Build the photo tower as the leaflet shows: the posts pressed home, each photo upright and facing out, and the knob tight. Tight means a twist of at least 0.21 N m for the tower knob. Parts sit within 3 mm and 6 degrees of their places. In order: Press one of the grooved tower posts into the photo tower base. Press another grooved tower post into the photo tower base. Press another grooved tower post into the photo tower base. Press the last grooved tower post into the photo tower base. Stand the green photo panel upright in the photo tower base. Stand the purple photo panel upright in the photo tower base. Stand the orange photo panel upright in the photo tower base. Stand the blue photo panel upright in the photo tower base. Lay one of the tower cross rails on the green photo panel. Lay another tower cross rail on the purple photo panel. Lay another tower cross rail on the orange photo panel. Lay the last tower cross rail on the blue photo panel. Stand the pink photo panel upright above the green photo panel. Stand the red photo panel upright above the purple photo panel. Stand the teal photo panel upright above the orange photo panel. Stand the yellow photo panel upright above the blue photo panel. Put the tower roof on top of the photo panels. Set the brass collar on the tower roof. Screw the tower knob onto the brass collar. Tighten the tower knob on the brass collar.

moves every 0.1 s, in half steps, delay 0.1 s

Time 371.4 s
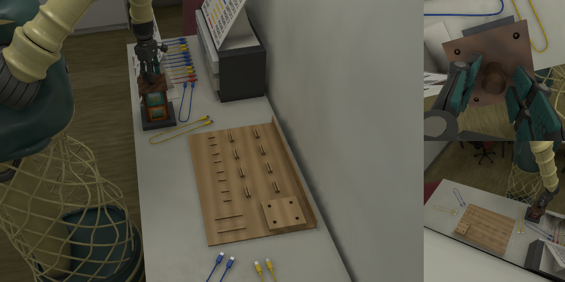C544 R425748613500600500484500401044e442591547

R498500500500392500500
R498500500500392500500e553546459
R500500502500392500500
R500502500502392500500e543544465
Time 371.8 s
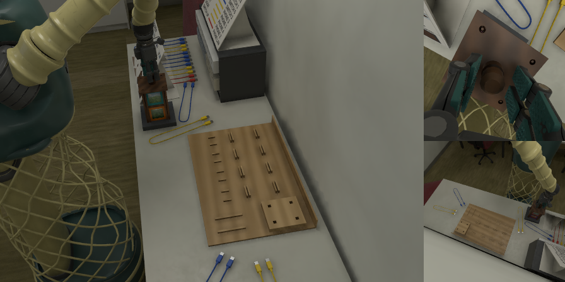C544 R425748613500600500562500422044e453601538

R500502500500392500500e541544466
R498500500500394500500
R498498502500396500500e526532477
R498500500500398500500
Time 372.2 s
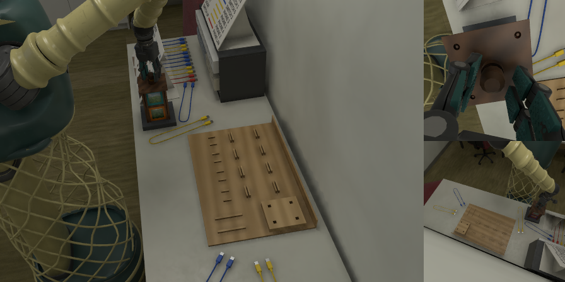C544 R425748613500600500600500491044e461609531

R500502500500398500500e523534479
R500500500500396500500
R500500500500396500500e518528484
R498500502500396500500e518528486
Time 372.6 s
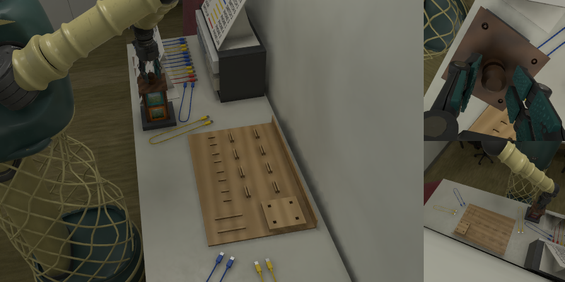C544 R425748613500600499577500564044e465616527

R498500502500398500500e519528482
R500500500502398500500
R500500500500396500500e513524487
R498500500500396500500
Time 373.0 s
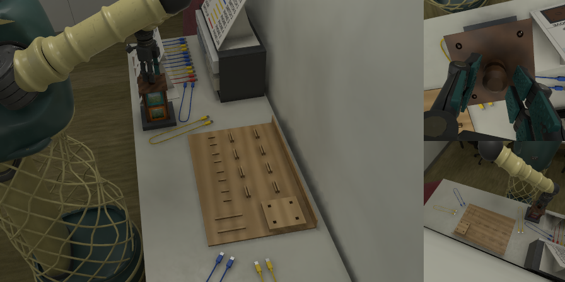C544 R425748613500600500509500600044e469622524

R500500500500396500500e510520490
R500500500500396500500
R500502500500396500500e508518492
R500500502502396500500e509522490
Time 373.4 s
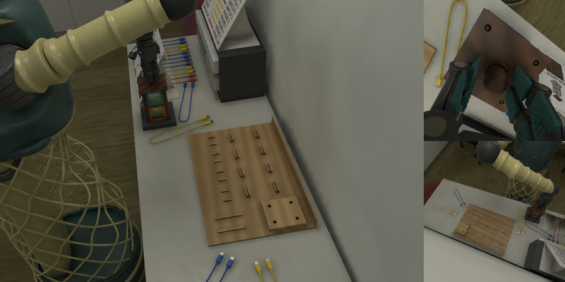C544 R425748613500600500435500576044e471626522

R500500502500396500500e508518492
R500500500500406500500
R498500502500424500500e505512495
R498500502500450500500
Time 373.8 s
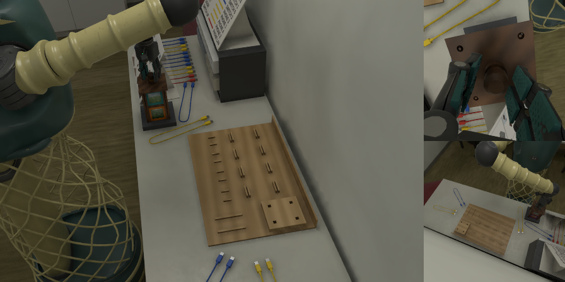C544 R425748613500600500401500517044e472629521

R500500500
R502498500500496500500
R500498500
R498500500500500500460
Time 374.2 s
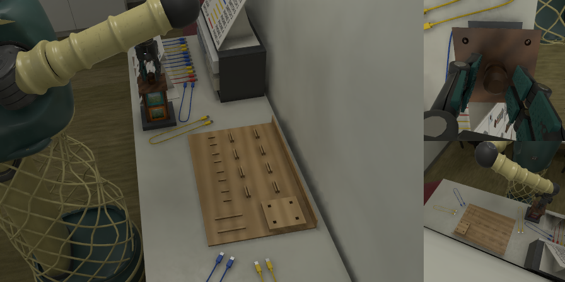C544 R425748613500600500400500507044e472629521

R500500500500500500460
R500500500500500500460
R500500500500502500468
hold
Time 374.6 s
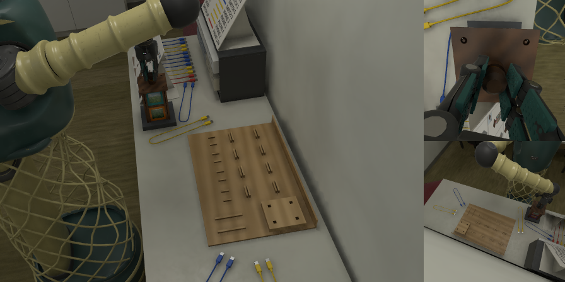C544 R425748613500600500400500508026e472629521

R502500500500500500500
R502500500500512500500
R502500500500536500500e500498500
R502500500500562500500
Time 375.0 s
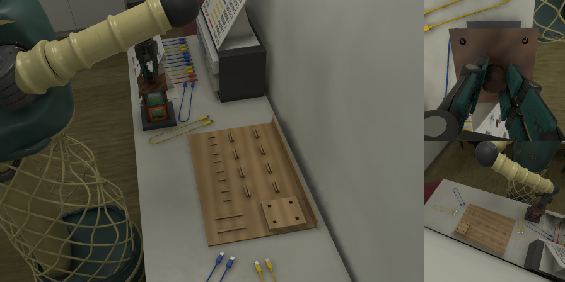C544 R425748613500600500402500520026e472629521

R502500500500586500500e495490505
R502500500500602500500e495488505
R502500498500606500500e492484506
R502500498500606500500e492482506
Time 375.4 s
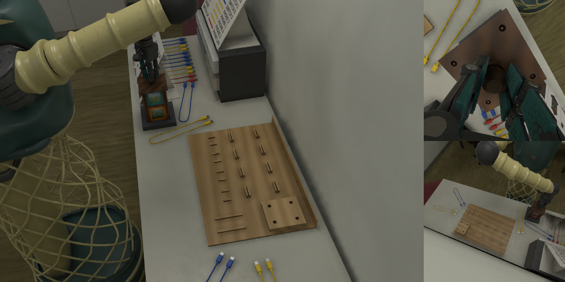C544 R424748613500600500438500579026e471626522

R502500498500604500500
R502500498500604500500e490480510
R502498498498606500500
R503498497500606500500e490480506
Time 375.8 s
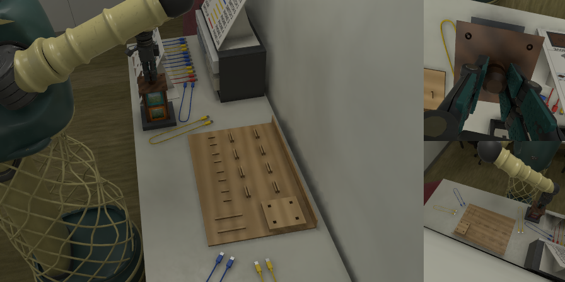C544 R424748613500600500502500600026e469623524

R502498498500606500500
R502498498498606502500e487474513
R502498498498606502500e485474513
R502498498498604500500e485474513
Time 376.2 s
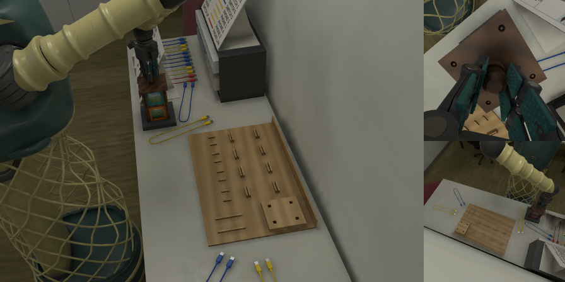C544 R425748613500600500573500568026e466618527

R502498498498604500500
R502498498498606502500e479468520
R502500498498606500500e482472516
R502500498500606500500
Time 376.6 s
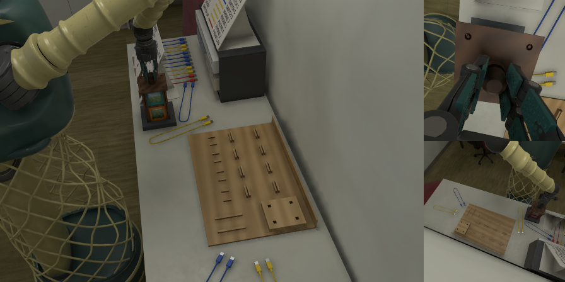C544 R425748613500600500599500487026e461610531

R504500499500606502500e472466522
R504500499500606502500e470464524
R502500498498604500500e469464526
R502500498498604500500
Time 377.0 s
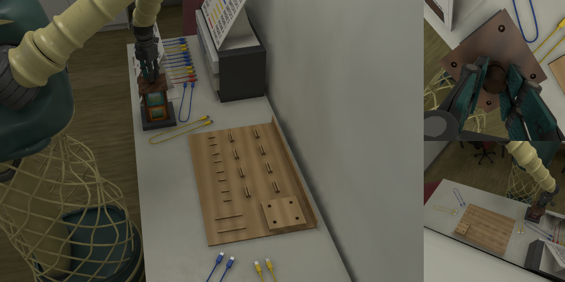C544 R425748613500600500561501421026e454602537

R502500498500606500500e457460533
R502500498500606500500
R502500498498606500500e447458541
R502500498498596500500
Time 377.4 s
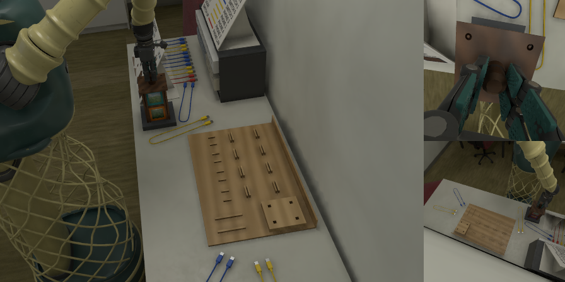C544 R425749613499600500487500401026e444593545

R502500498498578500500e455470535
R502500498500552500500
R504500499500526500500
hold
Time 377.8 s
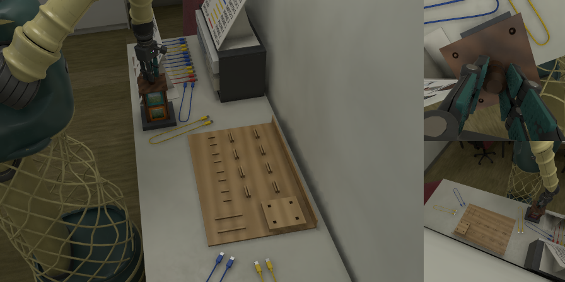C544 R425749613499600501451500413026e438589549

hold
hold
hold
hold
R500500498498530500500e480488516
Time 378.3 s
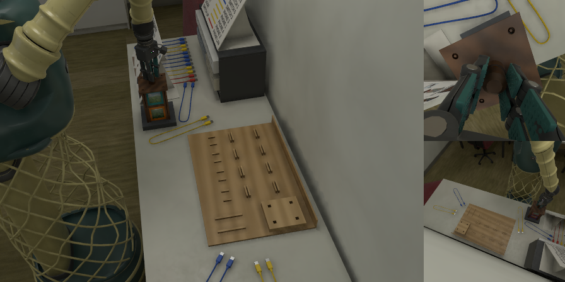C544 R425749613499600501450500414026e438589550

R500500498498560500500e463478528
R500500498498572500500e456476533
R500500498498570498500e456478531
R500500498500544498500
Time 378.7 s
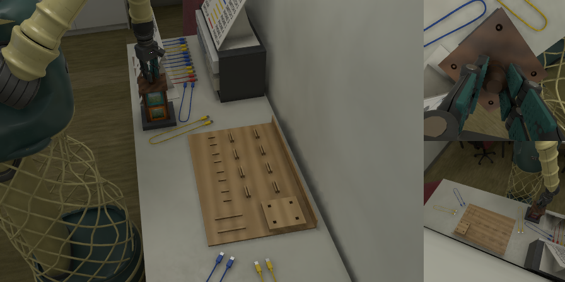C544 R425749613499600500420500440026e430585556

R501500496500518500500
hold
hold
R500500498500504500524
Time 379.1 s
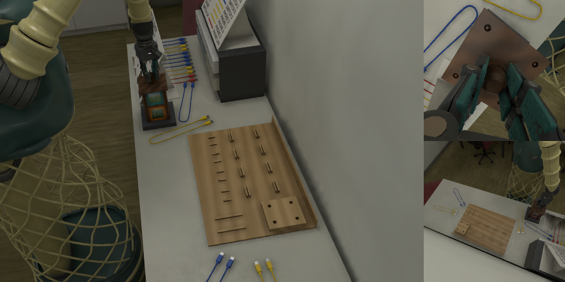C544 R425749613500600501413500450026e429585556

hold
hold
hold
R500494500
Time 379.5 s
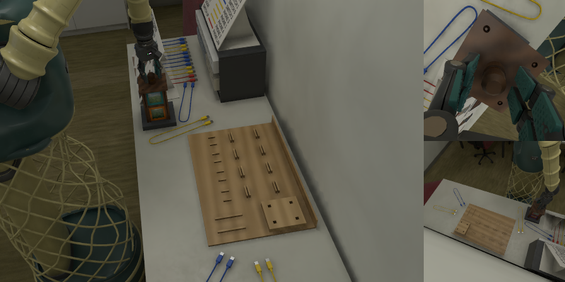C544 R425749613500600501413500451050e429584556

R500482500
R498464498
R498442498
R498422498e497460442
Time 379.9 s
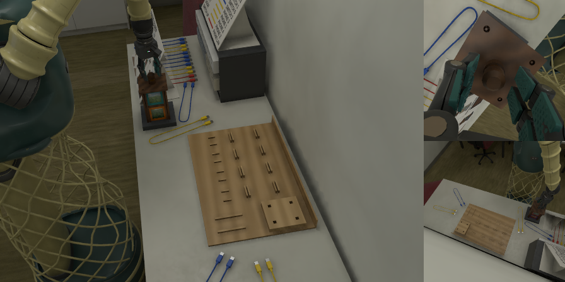C544 R425743612500600501412500452050e427579551

R499414496e498458430
R500414498e485456441
R502418502e469456456
R501432506
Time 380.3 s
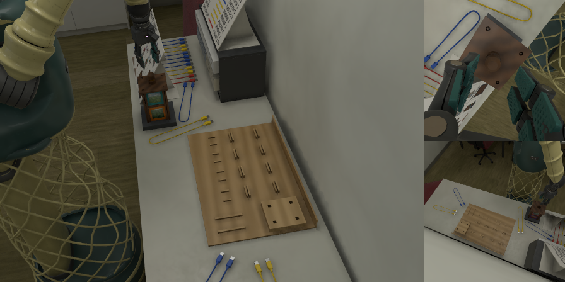C544 R425724612500600501412500452050e423569538

R499456506
R500476502
R502492500
hold
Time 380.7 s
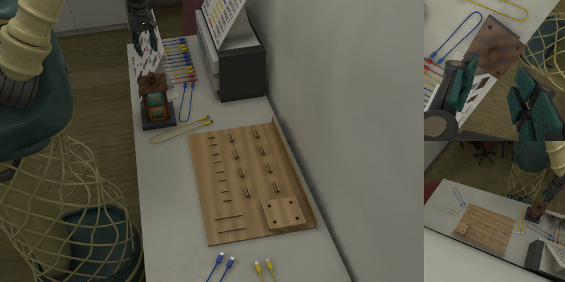C544 R425716613500600501413500452050e422566534

hold
hold
hold
hold
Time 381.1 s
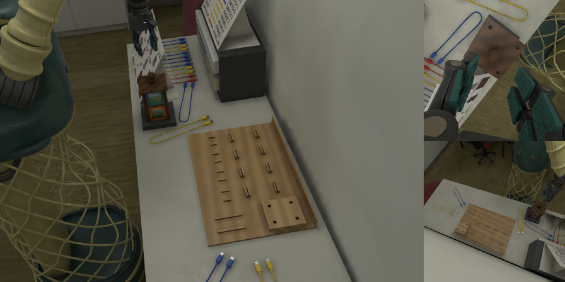C544 R425716613500600501412500452050e422566534

hold
hold
hold
hold
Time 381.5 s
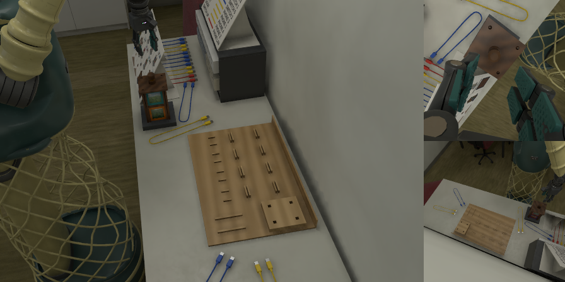C544 R425716613500600501412500452050e422566534

hold
hold
hold
hold
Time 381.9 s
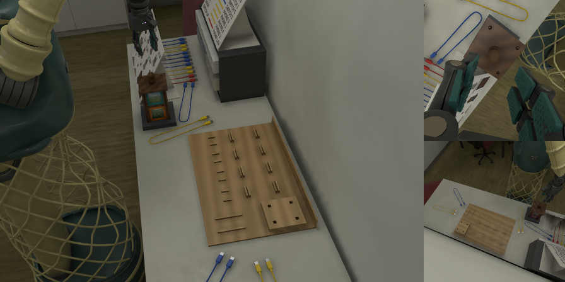C544 R425716613500600501412500452050e422567534

done
